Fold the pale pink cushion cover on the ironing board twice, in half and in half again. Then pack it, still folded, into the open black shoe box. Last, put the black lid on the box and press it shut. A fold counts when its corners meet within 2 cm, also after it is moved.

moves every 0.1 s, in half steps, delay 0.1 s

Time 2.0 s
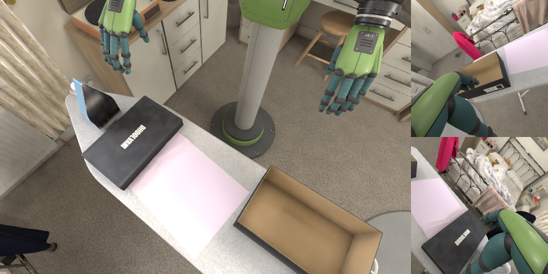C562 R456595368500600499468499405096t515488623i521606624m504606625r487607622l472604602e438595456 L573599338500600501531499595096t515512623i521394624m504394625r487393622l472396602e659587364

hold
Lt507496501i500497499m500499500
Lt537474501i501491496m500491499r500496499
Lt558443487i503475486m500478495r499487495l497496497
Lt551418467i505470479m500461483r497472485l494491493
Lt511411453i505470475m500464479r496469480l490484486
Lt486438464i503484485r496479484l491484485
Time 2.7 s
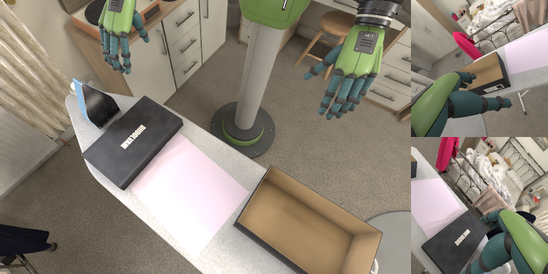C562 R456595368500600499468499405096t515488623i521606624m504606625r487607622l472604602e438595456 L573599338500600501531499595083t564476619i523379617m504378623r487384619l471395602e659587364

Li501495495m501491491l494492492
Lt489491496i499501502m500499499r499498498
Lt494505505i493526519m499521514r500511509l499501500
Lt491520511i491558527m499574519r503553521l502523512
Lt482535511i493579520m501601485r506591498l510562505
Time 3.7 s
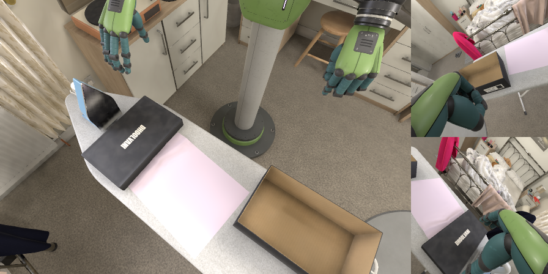C562 R456595368500600499468499405096t515488623i521606624m504606625r487607622l472604602e438595456 L573599338500600501531499595000t526452583i516447626m506456579r490460572l477461564e659587364

Rt507504501i500503499m500501500 Lt499501499m500500497
Rt537527501i501509496m500509499r500504499 Lt499500498
Rt558557487i503525486m500522495r499513495l497504497 Lt498501498
Rt551582467i505530479m500539482r497528485l494509493
Rt511588453i505530475m500535479r496531480l490516486
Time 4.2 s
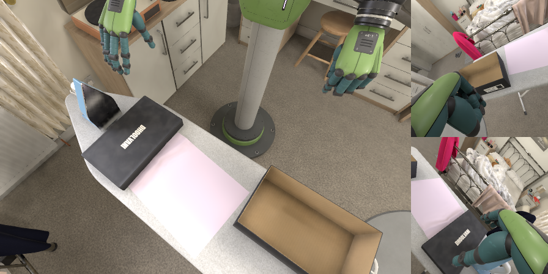C562 R456595368500600499468499405095t538501625i522610622m504612625r487609621l472604602e438595456 L573599338500600501531499595000t523455581i518452625m506456574r490460566l478461559e659587364

Rt486562464i503516485m501522484r496522484l491516485
Ri501505495m501507493r498509492l494508492
Rt488509496i499499501m500499501
Rt495495505i493474519m499477515r500489509l499499500
Rt492480511i491442527m499424516r502450520l502477512
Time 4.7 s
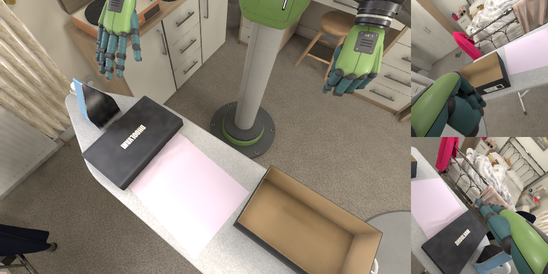C562 R456595368500600499468499405029t561600577i526639602m505650604r483642601l462618592e438595456 L573599338500600501531499595000t521456580i518452625m506456574r490460566l478461559e659587364

Rt483466511i493422519m501403485r505410499l510438505
Rt471457501i497440505m503422457r507414460l515425476
Rt471463496m502466459r506450446l512448458
Rt480475493i500490498l507483463
Rt490488497i500496499m500498493l503499484
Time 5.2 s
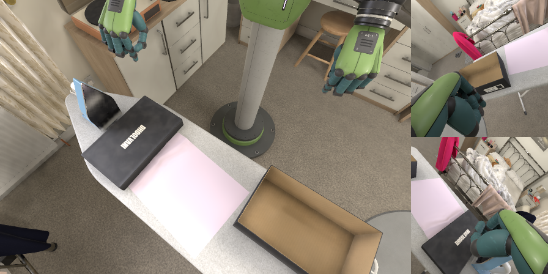C562 R456595368500600499468499405000t532556586i517555627m506545583r490541578l475540577e438595456 L573599338500600501531499595000t521456580i518452625m506456574r490460566l478461559e659587364

Rt496496497m500500494l501500494
R496506505498504501500t498498498i501494498l501500498 L483506502498508501500
R486518512496510502500 L458514507497518504500
R478528519495514503500 L436522512496528505500
R474534523493516504500 L425526513496534505500
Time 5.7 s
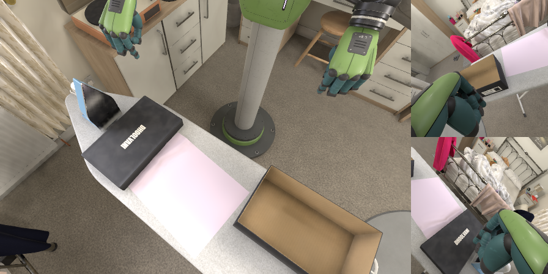C562 R455596369499600498464498407000t521544580i517548625m506544574r490540566l478539560e437596458 L569600339499600500537501593000t521456580i518452625m506456574r490460566l478461559e657588363

R472536524494518506500i500499500 L423526512494534506500
R470538525494520506500 L423526512495534507500
R470538525493520504500i499500500 L424526511495534507500
R470538525493520504500 L424526511495534507500
R469540526493522504500i500501500 L421526513495536507500e460518485
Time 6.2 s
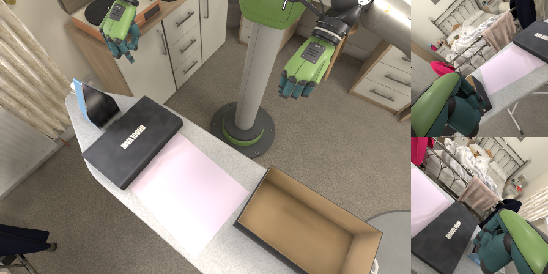C562 R447606376494600492449490414000t521544580i517547624m506544574r490540566l478539560e434603469 L549607342493600496564507576000t521456580i518452625m506456574r490460566l478461559e647593358

R470542525493522504500 L423526512495536507500
R472540524492520507500 L424524511494534506500
R474540523492520507500i500502501 L424526511494534506500
R476544522493518504500i500502501 L423526512495534507500
R478550519495514503500 L424526511495534507500
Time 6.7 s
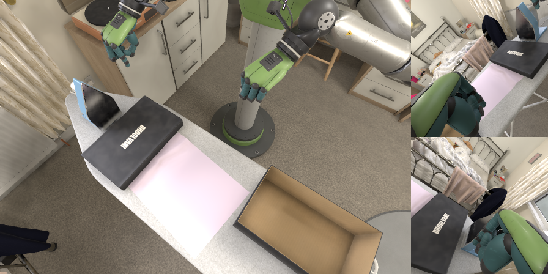C562 R440616382488598487436483425000t521544580i518545624m506544574r490540566l478539560e433608480 L529613345487599494583514554000t521456580i518452625m506456574r490460566l478461559e635599355

R483554514496510502500 L431526510497534506500
R486560512e500514530 L437528509497532506500
R490562510e502512529 L437540509496522505500
R490564507e503516523 L431558510497510504500
R494564506e504518520 L428570509
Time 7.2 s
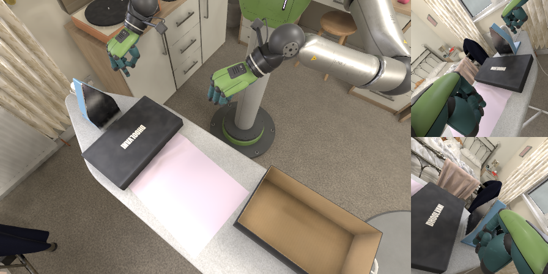C562 R435632386485598485429479433000t521544580i518547624m506544574r490540566l478539560e433613488 L508623348480598495595520524000t521456580i518452625m506456574r490460566l478461559e622605354

R494562506 L434574508
R494558506 L437576509
R496554505 L437580509
R496546505 L443574508e451530515
R495542503 L449566507e456524515
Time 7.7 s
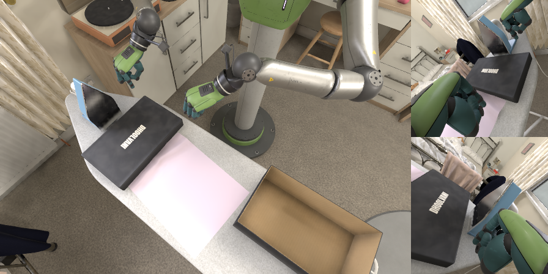C562 R433647387485598485429479432000t521544580i518547624m506544574r490540566l478539560e435618493 L492641351480598495595521523000t521456580i518452625m506456574r490460566l478461559e607616357

R495536503 L455556506
R496532502 L464546506
R499522503 L477530503500500500500
hold
hold
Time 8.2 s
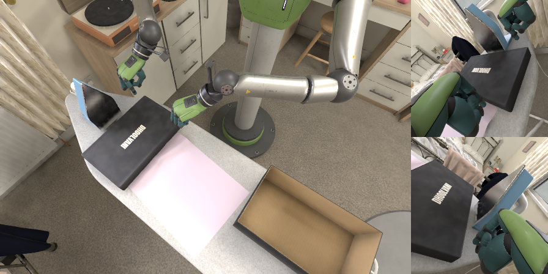C562 R432657388485598485429479432000t521544580i518547624m506544574r490540566l478539560e436621495 L479657353480598495595521523000t521456580i518452625m506456574r490460566l478461559e597621360

hold
R500502500 L500502500
R500516500 L500516500
R500532500 L500530500500498500500
R499538498 L500538500
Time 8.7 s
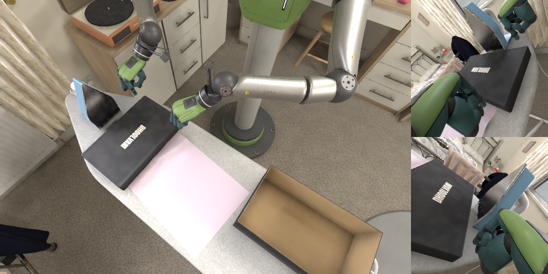C562 R432658388485598485429479432000t521544580i518547624m506544574r490540566l478539560e436621496 L479658353480598495595521523000t521456580i518452625m506456574r490460566l478461559e597622361

R501538497 L498538501
R507534496 L496536505
R510526493 L490526507
R506516494500498500500 L494514506
R502506499 L498506501
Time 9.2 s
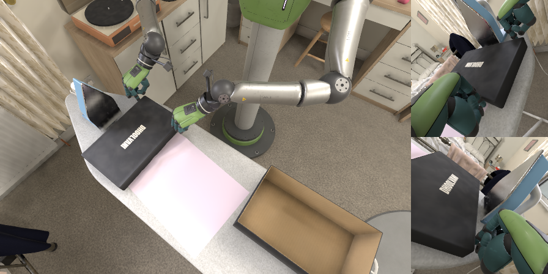C562 R433667387485598485429479432000t521544580i518547624m506544574r490540566l478539560e438625495 L479667353480598495595521524000t521456580i518452625m506456574r490460566l478461559e596626363

Ri499500500 Li500501500
R502500499
Li499500500
R502500499 L498500501
L496500502i499498501
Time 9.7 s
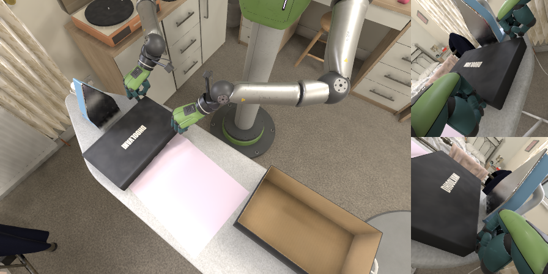C562 R433668387485598485430479432000t521544580i517548625m506544574r490540566l478539560e438626495 L478668354480598495595521524000t521456580i518454624m506456574r490460566l478461559e596627363

R504500498 L496500502
hold
Li499497501
hold
Li499496501
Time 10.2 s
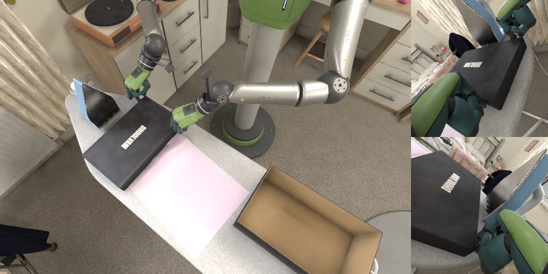C562 R434668387485598485430479432000t521544580i517548625m506544574r490540566l478539560e438626495 L478668354480598495595521524000t521456580i518454624m506456574r490460566l478461559e596627363

hold
Li499496501
R504500495 L496500505
R506500494 L494498506
R514500506500500500500i500498499 L502498517i499495502
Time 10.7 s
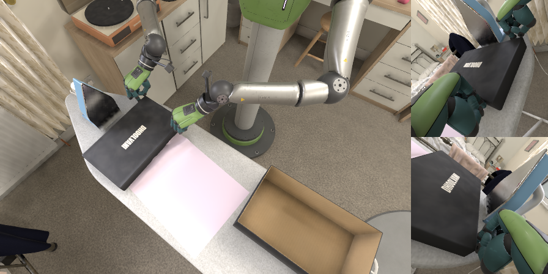C562 R434668387485598485430479432000t521544580i517549625m506544574r490540566l478539560e438626495 L478668354480598495595521524000t521456580i518455624m506456574r490460566l478461559e596627364

R525500521 L514498531t500499500
R534498534500500500500 L524498540
R536500537i500499500 L525500541i498492502
R534500534 L525500541i498493502
R530500531 L523498538
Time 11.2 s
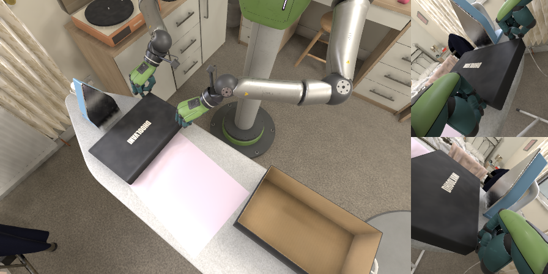C562 R439668393485598485429479433000t521544580i517551625m506544574r490540566l478539560e438626499 L482668361480598495595521524000t521456580i518455623m506456574r490460566l478461559e600629364

R522500520i501494498 L514500526i498493503
R513500507i501493498 Li498493503
Ri501493498 Li499494502
Ri501494498 Li498493502
Ri501493497 Li499494502
